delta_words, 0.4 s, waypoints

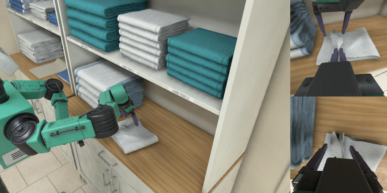R -71 756 932, 20 94 29, 69 8 -72, 76. L -153 766 862, 76 42 49, 54 0 -84, 6. Camera 810, 0 55 84, 100 0 0

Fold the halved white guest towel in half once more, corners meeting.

R left 15 up 5 away 15 tipaway 3 tipleft 3 L right 1 tipaway 0 open 1
